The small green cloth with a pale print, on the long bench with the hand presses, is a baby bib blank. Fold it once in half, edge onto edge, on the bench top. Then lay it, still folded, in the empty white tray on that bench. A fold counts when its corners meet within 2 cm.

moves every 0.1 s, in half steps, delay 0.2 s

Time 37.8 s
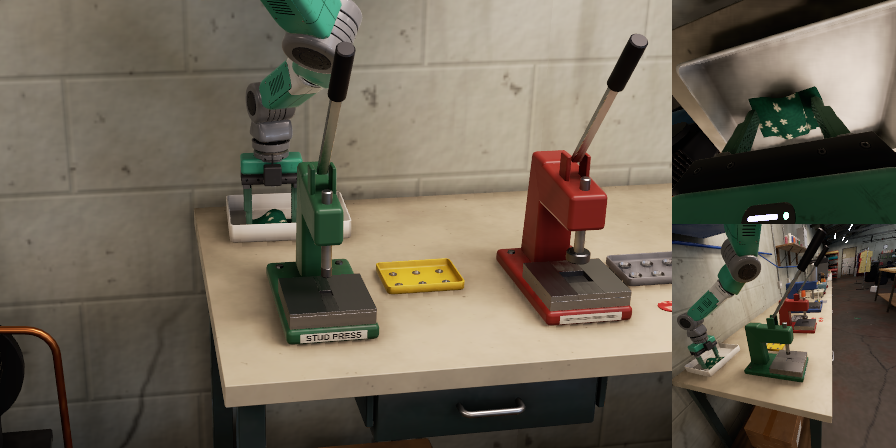C522 R475696739500600500599500512074e498591670

R512508498500500502508
R512508498
R510508498500500500509
R512508496
R512508496
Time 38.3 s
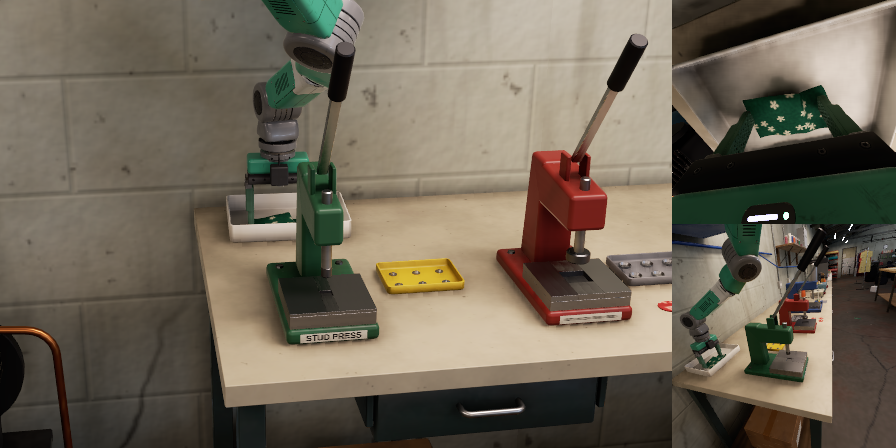C522 R478696740500600500599500512097e499591669

hold
hold
hold
R502484496
R502458494
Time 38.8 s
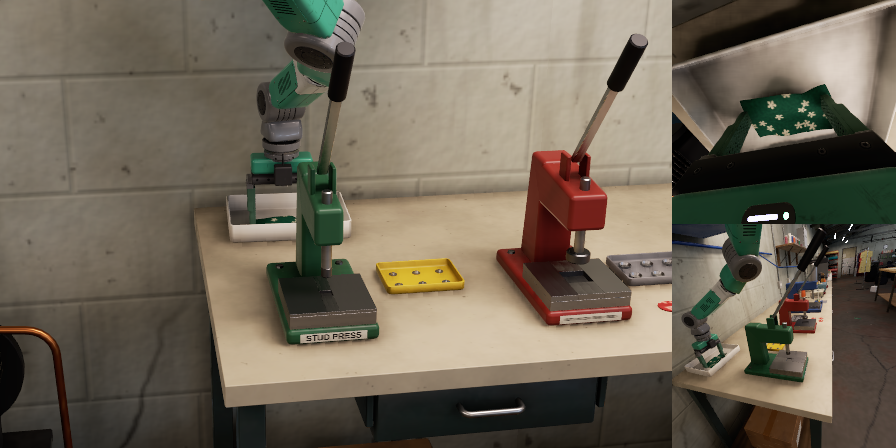C522 R479696740500600500599500512098e499591669

R505426484e563478474
R503412472e573472467
R503418462
R499436462
R501454466
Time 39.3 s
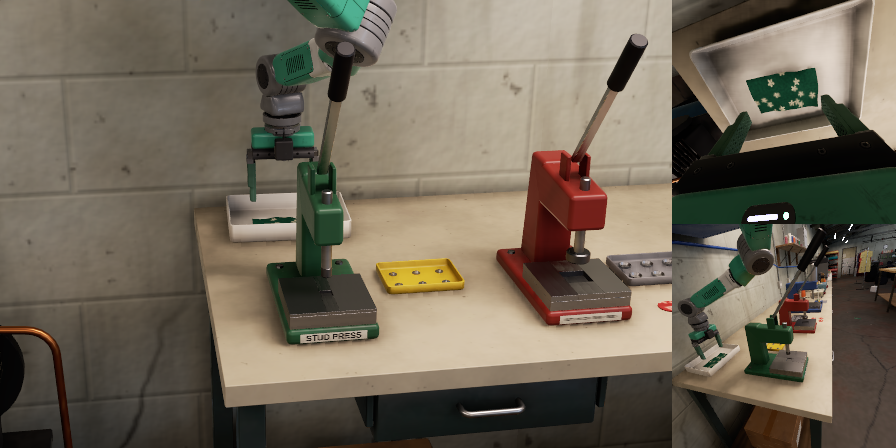C522 R480680736500600501599500512098e511587664

R503468476
R501482486
hold
hold
hold
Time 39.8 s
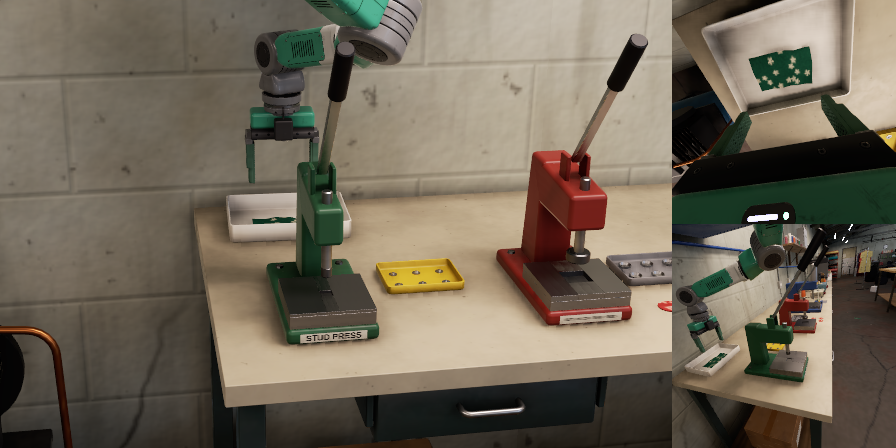C522 R480671729500600500599500512098e519585657

R500520504500500500496
R502544510500500500490
R499566514e467516519
R501576514500500500495e461518523
R502572510
R502562506502500500497
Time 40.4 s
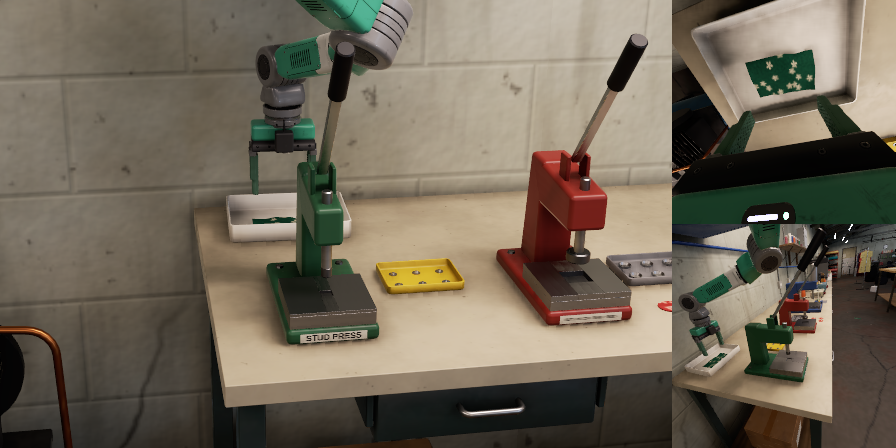C522 R480679731500600500599500512088e515587659

R502544504
R500532502
R500522502
R500516502
R502512500
